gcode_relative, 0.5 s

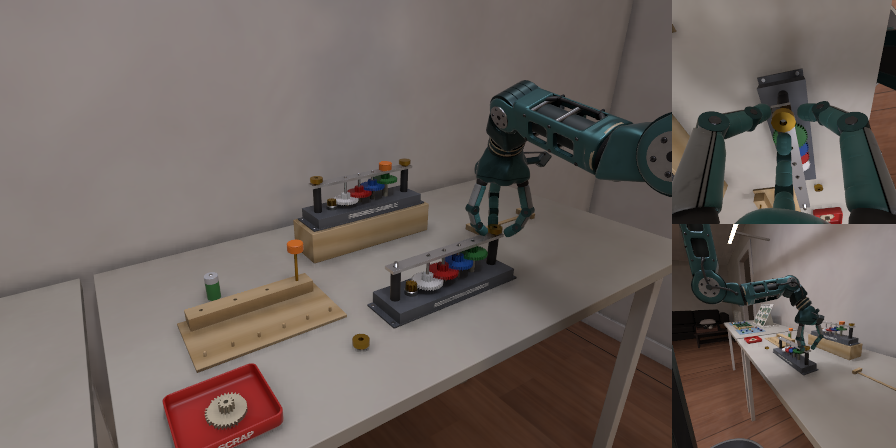R 411 -57 907, -1 1 -100, -79 61 1, 34, tips 0 -25 153, 22 13 152, -22 13 152. Base. Camera -151 546 1257, 83 -39 -40, -44 -90 -3

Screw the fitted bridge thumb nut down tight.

G91 G1 X0.7 Y-0.1 Z0.8 A-0.1 B-0.2 C14.3 S34.4
